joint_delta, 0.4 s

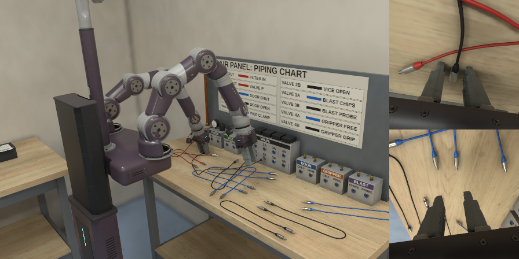R joints 14 25 27 100 -32 25 93, 433 -332 144, 6 -24 -97, 98 20 1, 32. L joints -9 58 17 79 -20 10 31, 565 122 16, 28 1 -96, -4 100 0, 31. Torso joints 796. Base. Camera -624 -1283 802, 59 73 -34, 76 -64 -6

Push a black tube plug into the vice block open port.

R499500500500501501500500 L500497506501492496509469 B500500500
